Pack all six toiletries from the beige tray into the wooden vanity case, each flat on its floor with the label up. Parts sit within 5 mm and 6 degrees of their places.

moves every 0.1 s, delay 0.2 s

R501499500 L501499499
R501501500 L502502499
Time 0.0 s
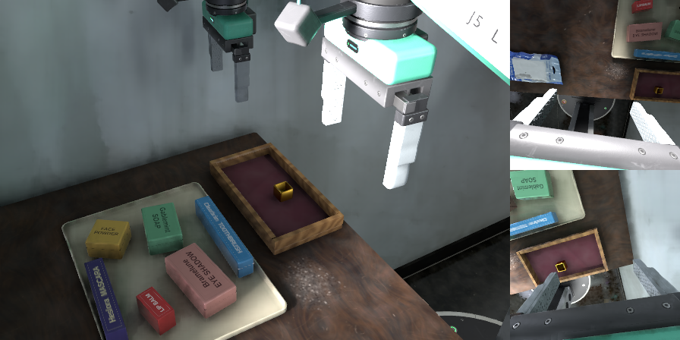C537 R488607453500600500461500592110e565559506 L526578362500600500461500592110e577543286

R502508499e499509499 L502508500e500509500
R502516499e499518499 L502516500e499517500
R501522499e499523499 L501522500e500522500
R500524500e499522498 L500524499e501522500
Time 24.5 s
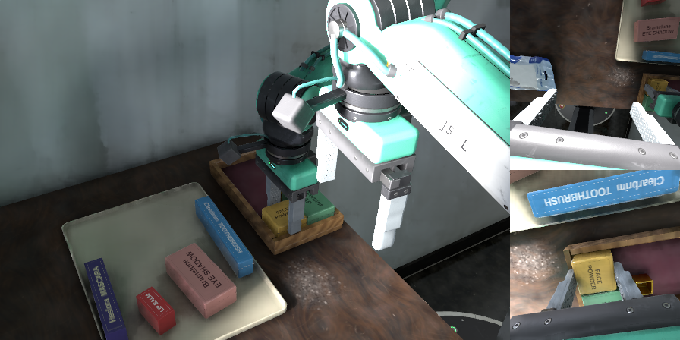C537 R511647412500600500452500588068e570591484 L526598361500600500461500592110e577563286

hold
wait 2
R501493499
R500485499
R495477495500503500500
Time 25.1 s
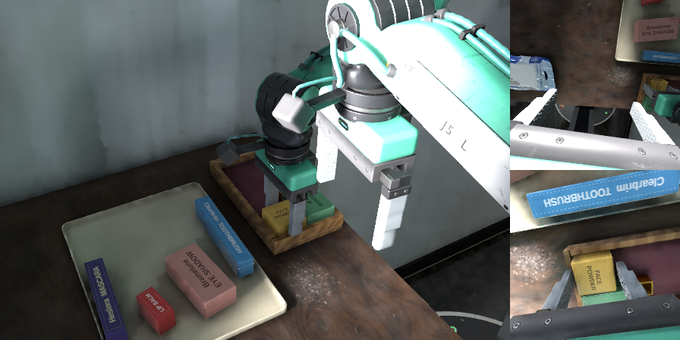C537 R511647412500600500452500588063e570591484 L526598362500600500461500592110e577563286

R489473490500508500503
R484479485500513500500
R480488481500516500493
R479495481500516500500
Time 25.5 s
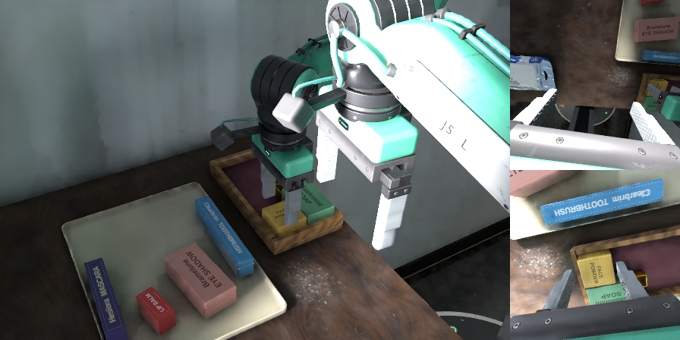C537 R508638410500600500457500590065e567591481 L526598362500600500461500592110e577563286

R480497482500516500500
R481499483500517500500
R481499482500517501495
R481499482500517501500
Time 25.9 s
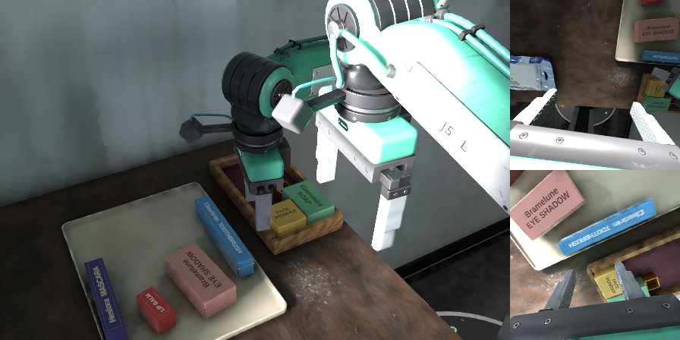C537 R499635402501600500480501598058e563593469 L526598361500600500461500592110e577563286

R480499482500517500500
R480499482500517500500
R480499482500517501495
R480499482500517501500
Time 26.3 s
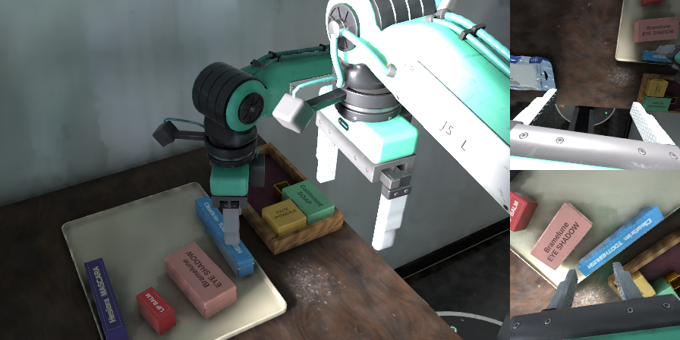C537 R490635394501600500506500600053e559594456 L526598361500600500461500592110e577563286

R480499482500516500500
R480499482500516500500
R480499482500517501495
R481499483500517501500
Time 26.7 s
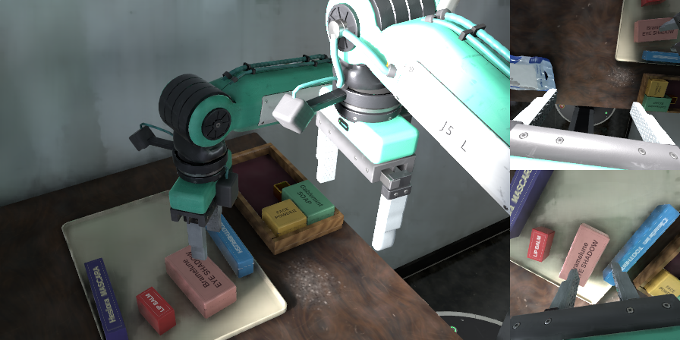C537 R481636386501600500531500595048e554592443 L526598361500600500461500592110e577563286

R481499483500517501500
R481499483500517500500
R481500483500517500495
R481503484500515501500
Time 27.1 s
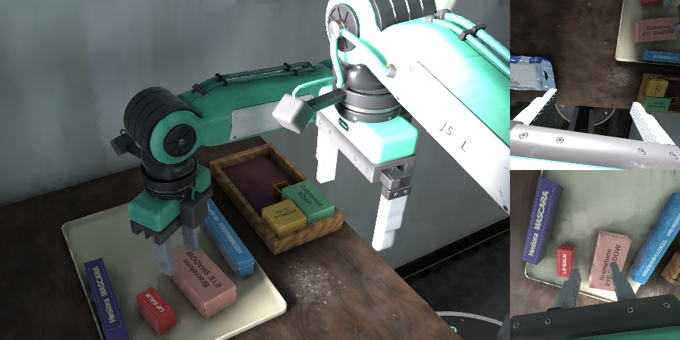C537 R472636378500600500554500584043e548588432 L526598361500600500461500592110e577563286

R484507486500513501500
R491510492500509501500
R498511497
R500507501
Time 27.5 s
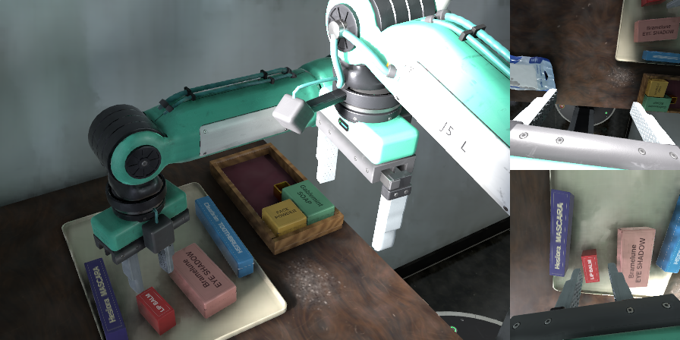C537 R464638371500600500572500569038e542583422 L526598361500600500461500592110e577563286

hold
hold
hold
R501501500
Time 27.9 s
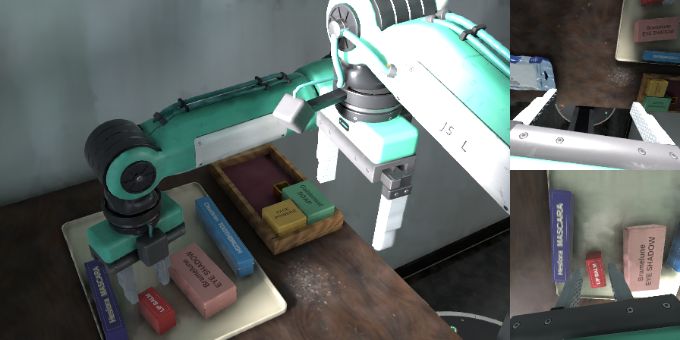C537 R463641370500600500574500567038e541582421 L526598361500600500461500592110e577563286

R501503500
R501506500
R501508500
R501509501
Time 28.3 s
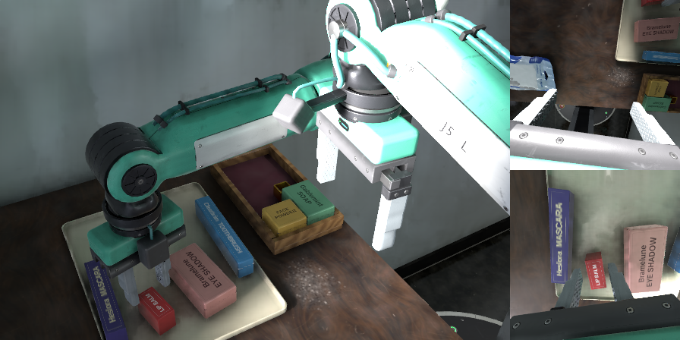C537 R463642370500600500574500567038e541582421 L526598361500600500461500592110e577563286

R501508501
R501506501
R501504501
hold
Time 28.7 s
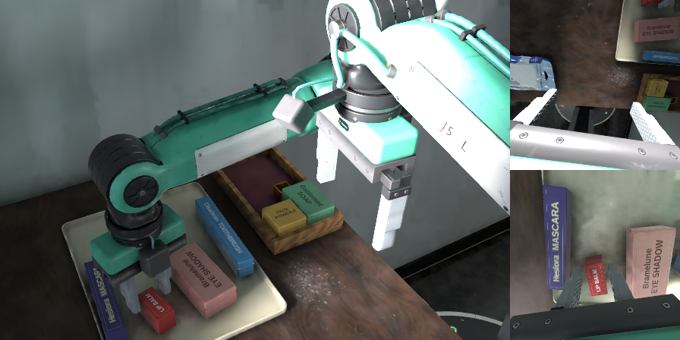C537 R463647370500600500574500567038e541582421 L526598361500600500461500592110e577563286

R501500500
hold
hold
R501499501500500500461
hold
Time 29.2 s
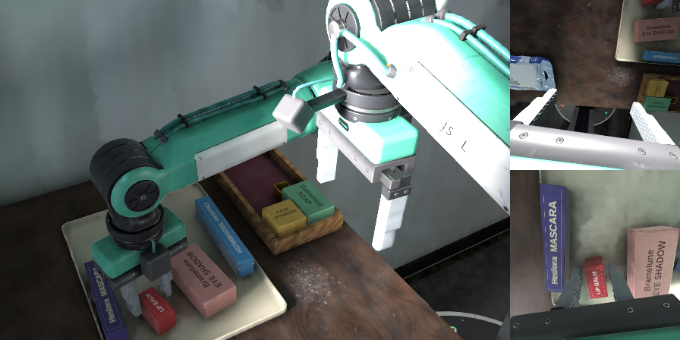C537 R463648370500600500574500567038e541582421 L526598361500600500461500592110e577563286

hold
hold
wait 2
R501492500
R501484500
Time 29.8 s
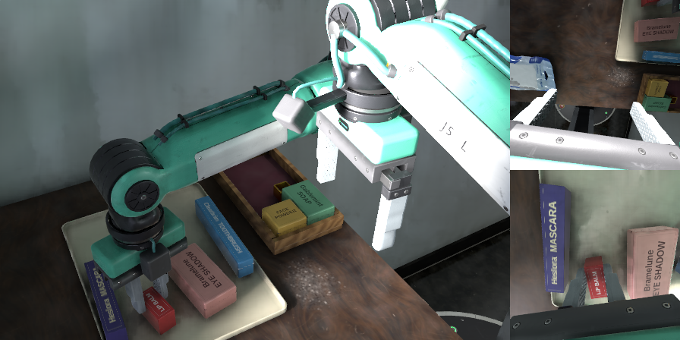C537 R463648370500600500574500567025e541582421 L526598361500600500461500592110e577563286

R501474501e497499503
R502468503
R508469512500501500500
R517475522500503499500
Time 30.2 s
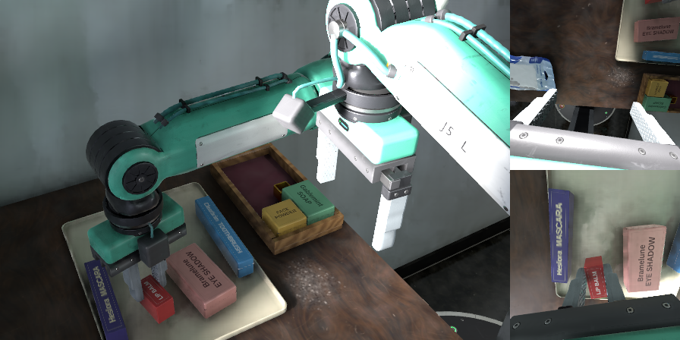C537 R463640370499600500574500567025e541582422 L526598361500600500461500592110e577563286

R523486531500504499500
R526495535500504500500
R527500536500504500500
R527501535500504499500
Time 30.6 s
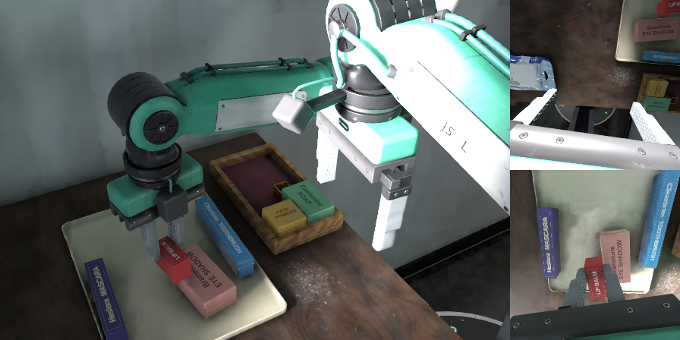C537 R470631380500600500577501564025e548587428 L526598361500600500461500592110e577563286

R526500535501504499500
R526499535501504500500
R526499535500504500500e525508525
R526500535500504500500
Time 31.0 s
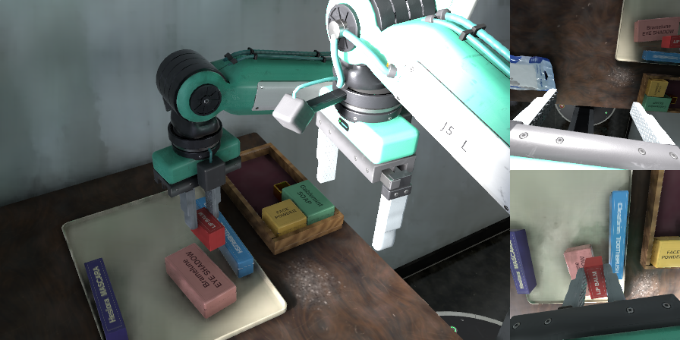C537 R483631398500600500581500558025e564594441 L526598361500600500461500592110e577563286

R526500535500504500500
R526500535501504499500
R526500535501504499500
R525500534500504500500
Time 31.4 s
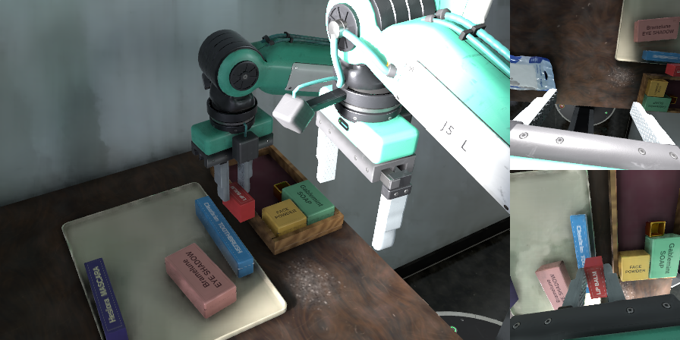C537 R493631411499600499584501554025e573597449 L526598361500600500461500592110e577563286

R524501532500504500500
R522503529500503500500
R514507518e515499514
R507510508501501500500
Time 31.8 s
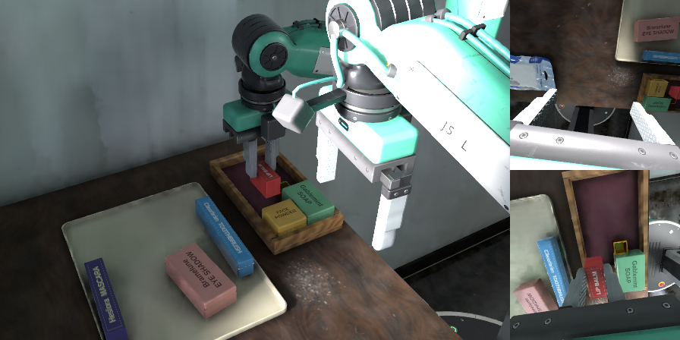C537 R504632427500600499587501549025e589597460 L526598361500600500461500592110e577563286

R502507502
R501502500
hold
hold
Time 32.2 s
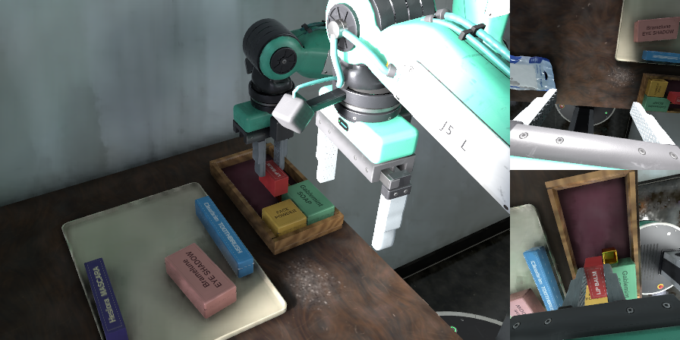C537 R506635429500600500588500548025e591597462 L526598361500600500461500592110e577563286

hold
R502501499
R502503499500499500500
R502504500
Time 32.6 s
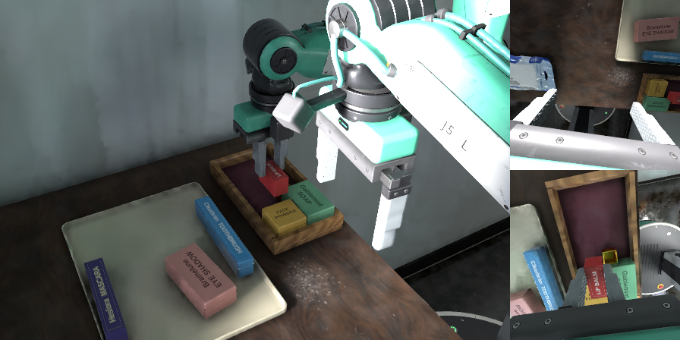C537 R506635429500600500588500548025e591597462 L526598362500600500461500592110e577563286

R501504500
R500504500
R500504500
R501505500
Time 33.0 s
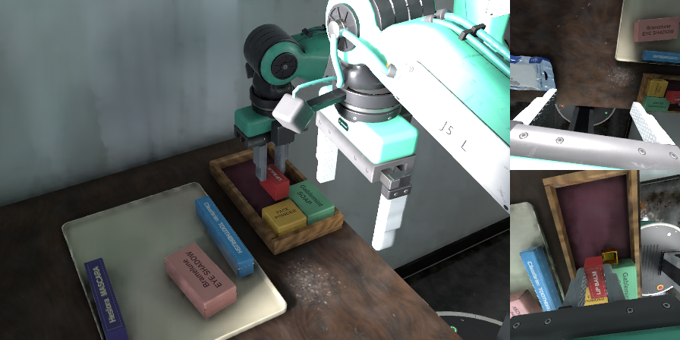C537 R506637429500600500587500549025e592597462 L526598361500600500461500592110e577563286

R502505500
R501504500
R501504500
R501505500
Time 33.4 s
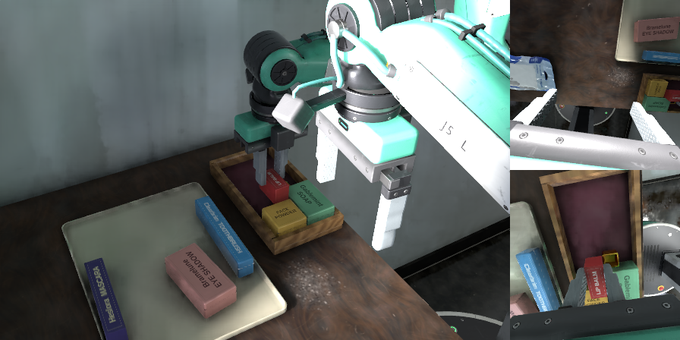C537 R506640429500600500587500549025e592597462 L526598361500600500461500592110e577563286

R501505500
R501505500
R501505500
R502504500
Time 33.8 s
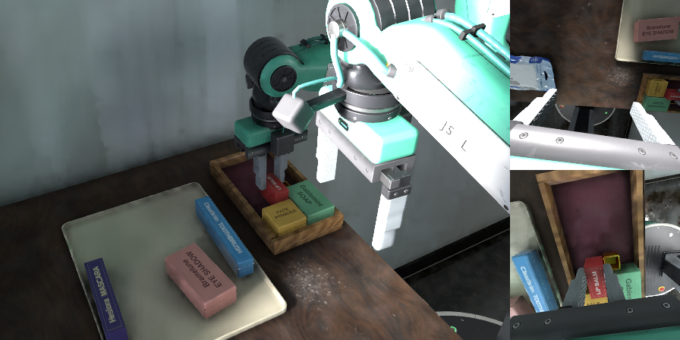C537 R506642429500600500587500549025e592597462 L526598361500600500461500592110e577563286

R502504500
R501505500
R501505500
R501503500
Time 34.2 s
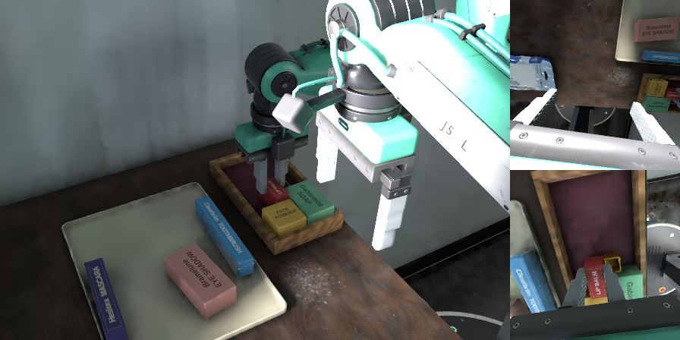C537 R506644429500600500587500549025e593596462 L526598361500600500461500592110e577563286

R501501500
R501501500
hold
R501499500
hold
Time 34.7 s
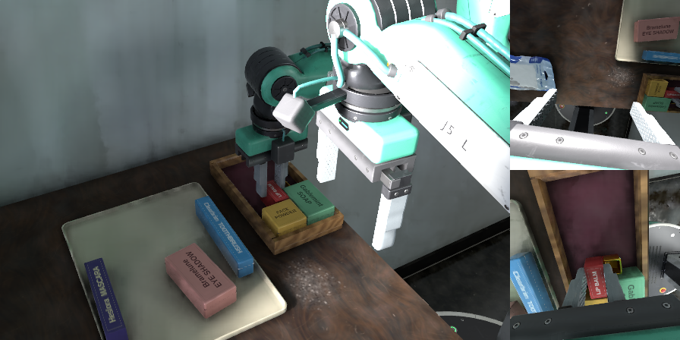C537 R506646429500600500587500549025e593596462 L526598361500600500461500592110e577563286

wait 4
R501499500500500500514
R501499500500500500509
hold
hold
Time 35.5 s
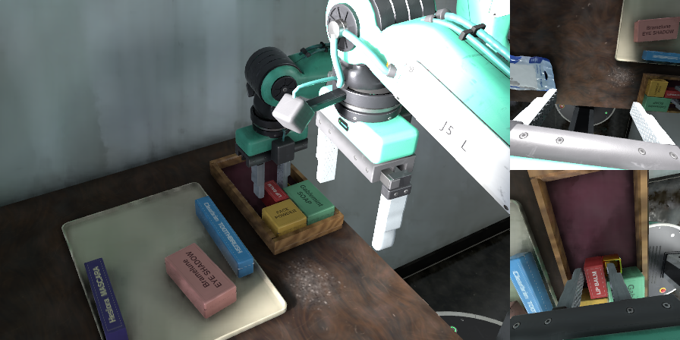C537 R506646429500600500587500549035e593596462 L526598361500600500461500592110e577563286

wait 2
R501493500
R500485499
R496476495
R491473490
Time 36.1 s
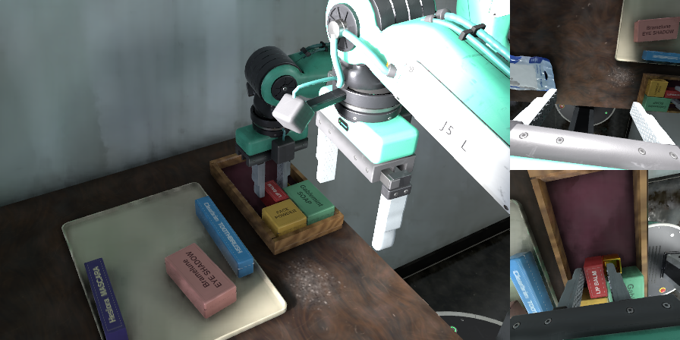C537 R506645429500600500587500549034e593596462 L526598361500600500461500592110e577563286

R481481480500501500500
R471493472500501500504
R466498468500501500500
R467499468
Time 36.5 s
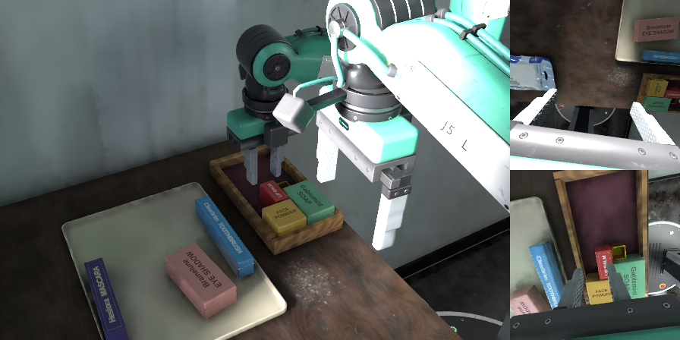C537 R502635424500600500588500548034e587597457 L526598362500600500461500592110e577563286

R468500468500501500500e463495477
R469500468
R469499469499501501500
R468499469499501501500
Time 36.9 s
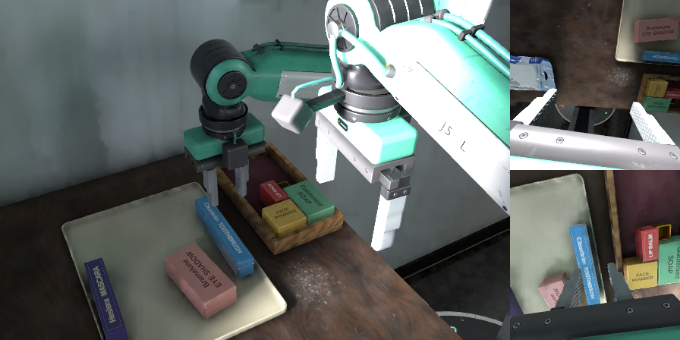C537 R485635408500600501588499547038e567595443 L526598361500600500461500592110e577563286

R467499469500501500500
R468499469
R468499468500501501500
R468499469500501501504
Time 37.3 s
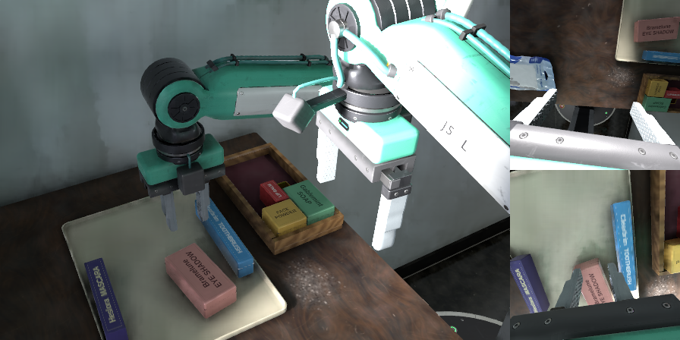C537 R472636396501600500589499546038e556592435 L526598361500600500461500592110e577563286

R468498468499501501500
R469499468499501501500
R471502471
R475506476
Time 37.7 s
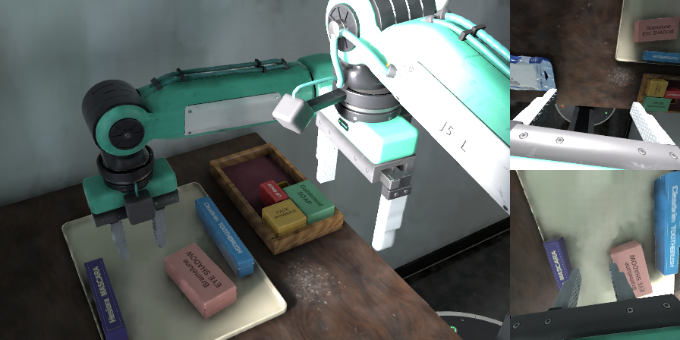C537 R458636382500600500590500544042e541583424 L526598361500600500461500592110e577563286

R486510486500501501500
R496512495
R501508501499500500503
hold
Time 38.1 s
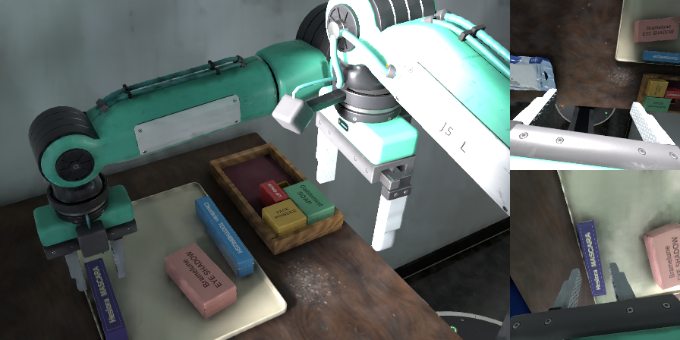C537 R447639371500600501590500543042e529572416 L526598361500600500461500592110e577563286

R501499501500500501495
hold
R501499500500500500500
R501499501
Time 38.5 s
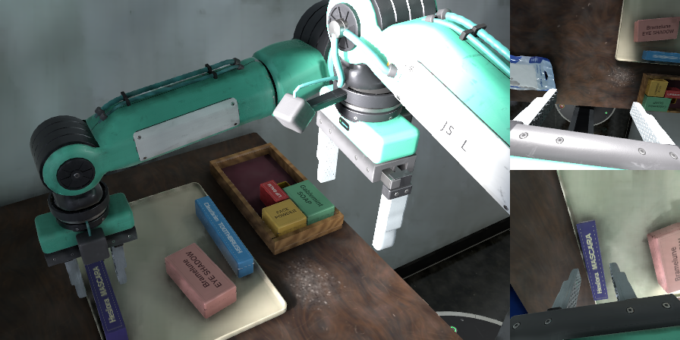C537 R447641371500600500590500543040e528572416 L526598361500600500461500592110e577563286

hold
hold
hold
R501501501
R501503501
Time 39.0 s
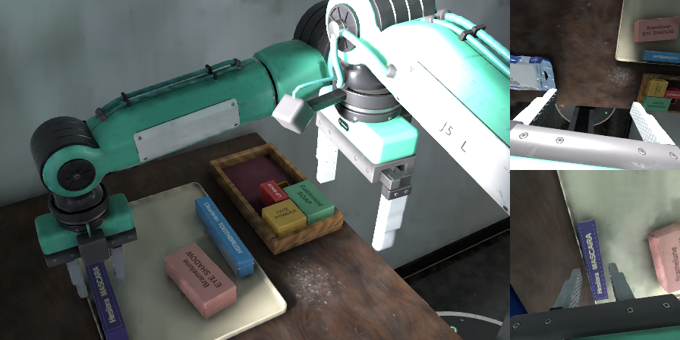C537 R447641371500600500590500543040e528572416 L526598361500600500461500592110e577563286

R501506501
R500508501
R500510501
R501509501
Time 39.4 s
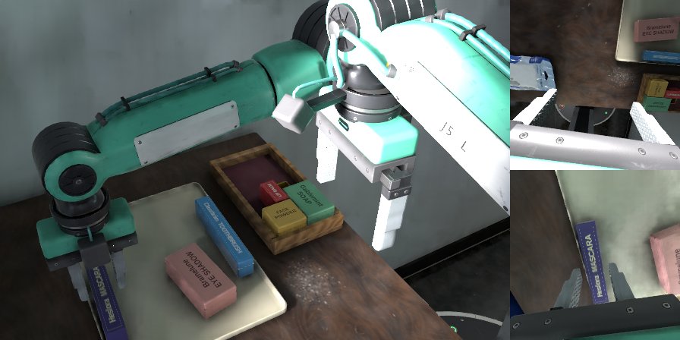C537 R447644372500600500590500543040e528571415 L526598361500600500461500592110e577563286

R501507501
R501504501
R501501501
hold
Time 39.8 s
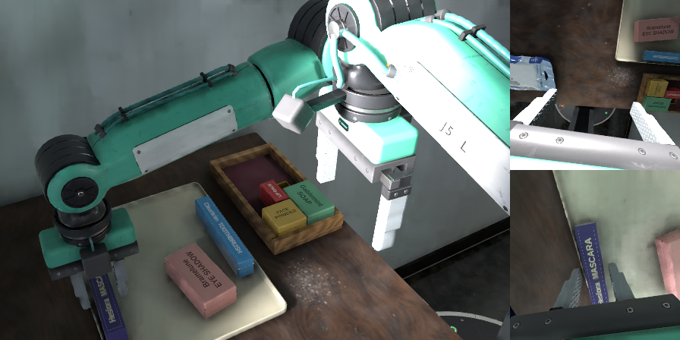C537 R447648372500600500590500543040e526570415 L526598361500600500461500592110e577563286

hold
R501499501500500500460
hold
hold
hold
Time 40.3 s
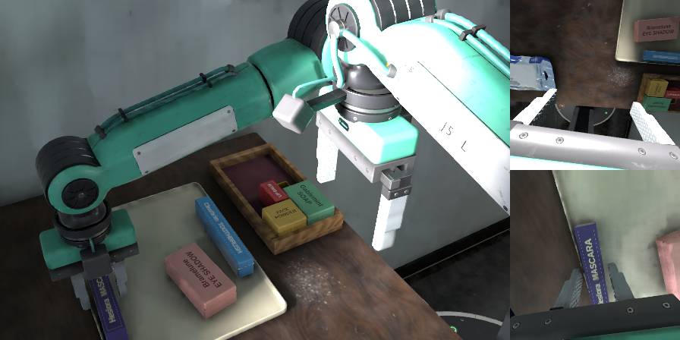C537 R447648372500600500590500543030e526570415 L526598361500600500461500592110e577563286

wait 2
R502492500
R502484500
R502473500
R503465502
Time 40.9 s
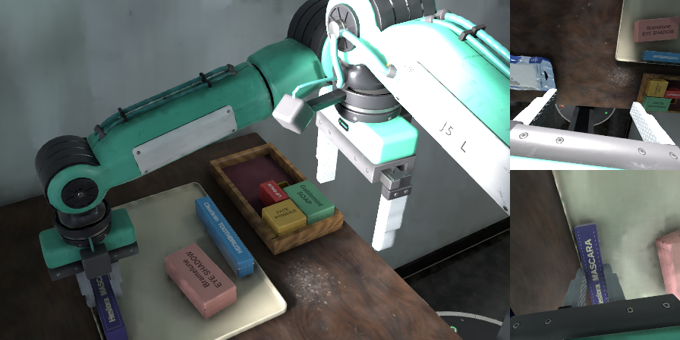C537 R447647372500600500590500543025e527570415 L526598361500600500461500592110e577563286

R510467511e510512510
R519475522
R525486530
R528494534500499500500
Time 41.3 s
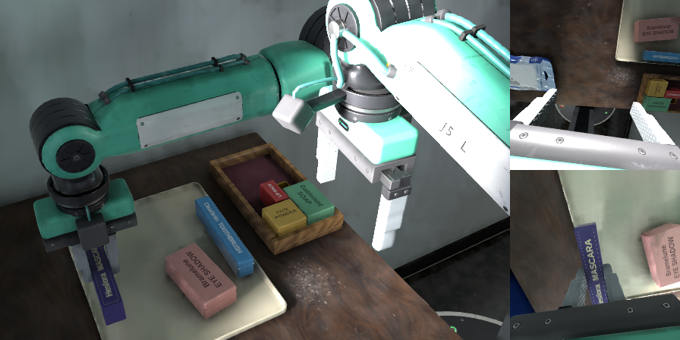C537 R450633375499600500590500543025e534578420 L526598361500600500461500592110e577563286

R529500535
R529501535
R530500534
R530500535500499499500
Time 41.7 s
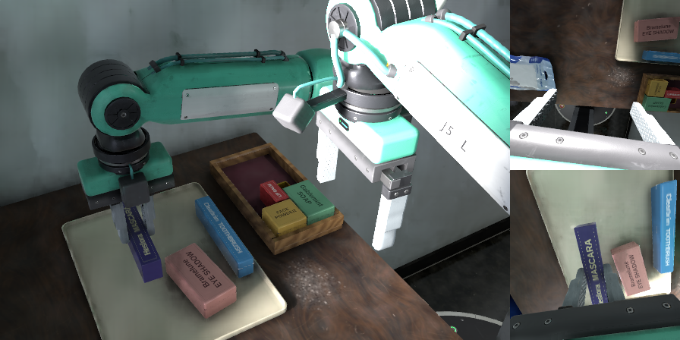C537 R460631387499600500590501544025e544586428 L526598361500600500461500592110e577563286

R529500535
R530500535e525511527
R529499535501499500500
R529499535
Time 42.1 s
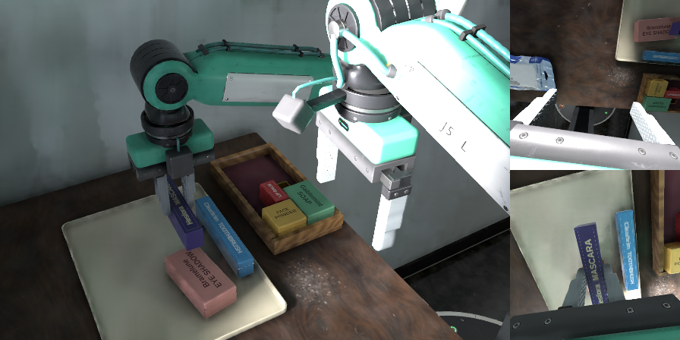C537 R474631404499600499589501545025e560594441 L526598361500600500461500592110e577563286

R529500535
R530500534
R530499534500499499500
R530498535
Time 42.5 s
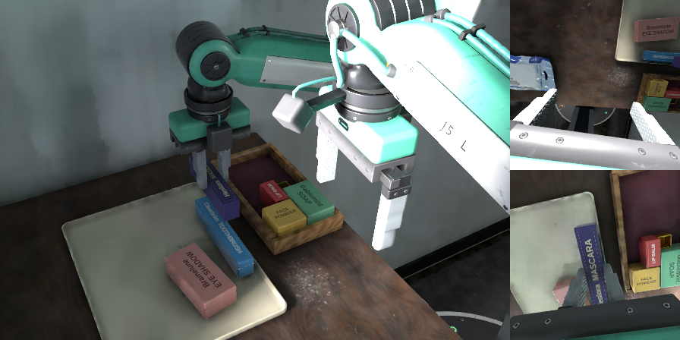C537 R484631417499600500589501546025e570596450 L526598361500600500461500592110e577563286

R530499535
R530499534e529498526
R529499534500499500500
R528501533
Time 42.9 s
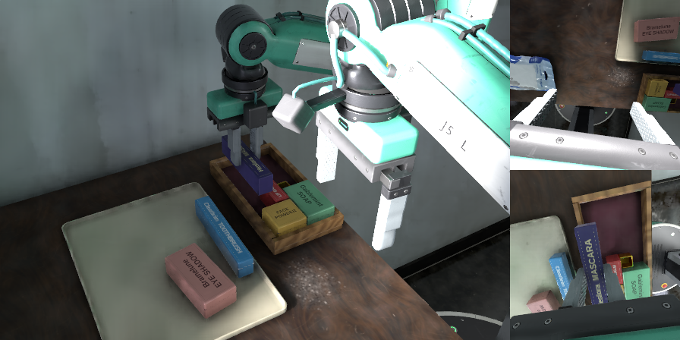C537 R497631433500600500588500547025e584597460 L526598361500600500461500592110e577563286

R523509527
R517517520
R509519510501500500500
R503515503
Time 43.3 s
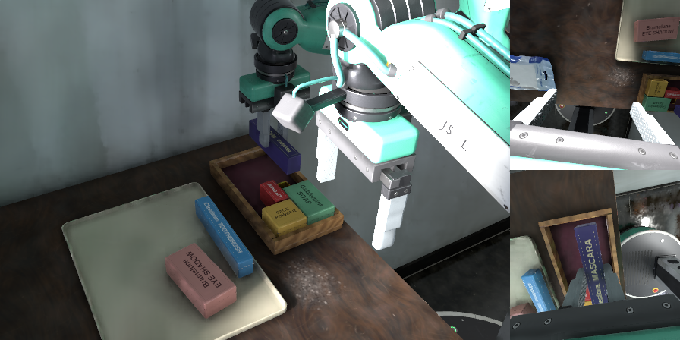C537 R509633447500600499588501548025e599594471 L526598362500600500461500592110e577563286

R501508500
hold
hold
hold
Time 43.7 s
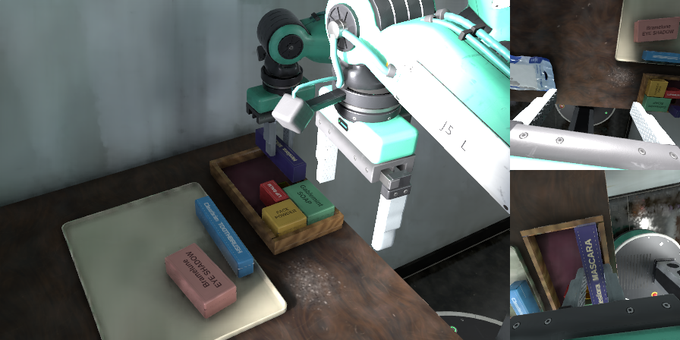C537 R511639449500600500588500547025e600594472 L526598361500600500461500592110e577563286

R502500499
R503501497500499500500
R503502496
R502504498
R501505500
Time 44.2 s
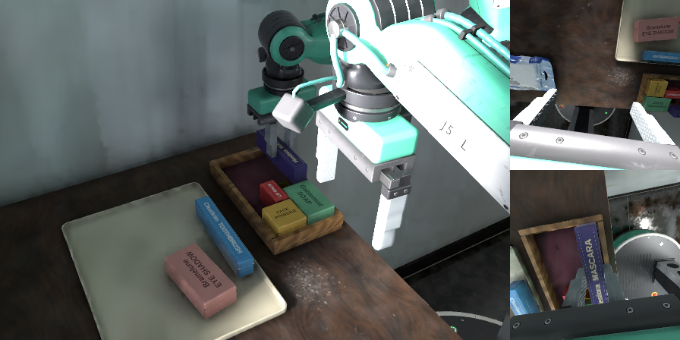C537 R511639448500600500588500548025e601594471 L526598362500600500461500592110e577563286

R501504500
R501504500
R502505500
R502505500
